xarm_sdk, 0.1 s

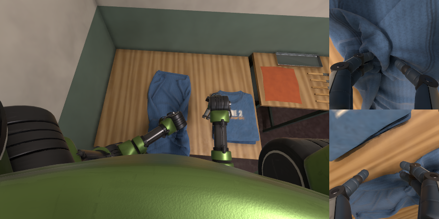R 402 -228 153, -5 4 -100, -94 35 6, 62, tips 0 -40 146, 12 39 147, -12 39 147. L 307 -11 45, 0 -16 -99, 23 96 -15, 42, tips 0 30 146, 12 -29 147, -12 -29 147. Base. Camera 86 3 977, 35 3 -94, 7 -100 0
right.set_servo_cartesian([401.6, -228.1, 153.2, 176.4, 0.8, -110.4])
right.set_gripper_position(419)
right.move_thumb(0.0, -40.1, 145.7)
right.move_index(11.5, 39.1, 146.9)
right.move_middle(-11.5, 39.0, 146.6)
left.set_servo_cartesian([307.1, -10.9, 44.7, -171.2, 1.9, 167.0])
left.set_gripper_position(284)
left.move_thumb(0.0, 30.3, 145.6)
left.move_index(11.5, -28.7, 147.0)
left.move_middle(-11.5, -28.9, 146.7)
base.move(0.0, 0.0, 0.0)

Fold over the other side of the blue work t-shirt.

right.set_gripper_position(424)
right.move_thumb(0.0, -40.4, 145.7)
right.move_index(11.5, 39.7, 146.8)
right.move_middle(-11.5, 39.1, 146.5)
left.set_servo_cartesian([307.0, -12.2, 43.8, -171.2, 1.7, 166.9])
left.set_gripper_position(269)
left.move_thumb(0.0, 27.9, 145.6)
left.move_index(11.5, -25.7, 147.0)
left.move_middle(-11.5, -26.4, 146.7)
base.move(-0.2, -0.1, 0.0)
